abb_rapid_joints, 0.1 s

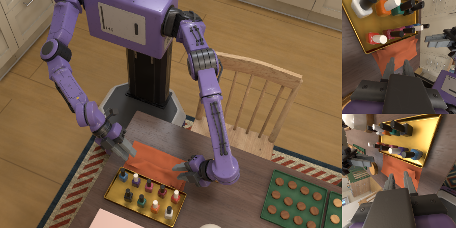R joints 72 -9 113 53 65 71 -167, 559 235 834, 5 71 -70, 33 -68 -66, 27. L joints 118 26 -22 54 78 -113 -27, 550 421 834, -3 -70 -72, -33 -67 66, 26. Torso joints 606. Camera 1099 562 2003, -53 -18 -82, -39 92 5
T_ROB_R: MoveAbsJ [72.0,-9.2,113.4,52.6,64.7,70.7,-166.9], vmax, fine, tool0;
T_ROB_R: g_MoveTo 26.6;
T_ROB_L: MoveAbsJ [118.2,26.3,-21.7,54.1,78.4,-113.1,-27.4], vmax, fine, tool0;
T_ROB_L: g_MoveTo 25.8;
Set_torso [606.1];

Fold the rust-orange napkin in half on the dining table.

T_ROB_R: MoveAbsJ [72.6,-9.2,113.3,52.6,64.8,71.1,-167.3], vmax, fine, tool0;
T_ROB_L: MoveAbsJ [118.5,26.3,-21.8,54.0,78.3,-113.4,-27.3], vmax, fine, tool0;
